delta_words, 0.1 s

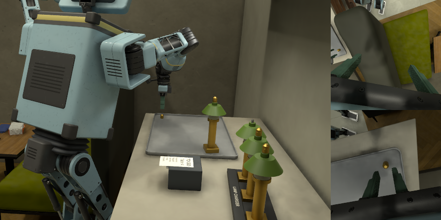R 3 488 1755, 0 100 0, 4 0 100, 29. L -376 170 1794, 0 100 0, -84 0 54, 110. Base. Camera 1382, 1 28 96, 100 -4 0

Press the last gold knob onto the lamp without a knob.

R down 19 tipaway 0 L right 0
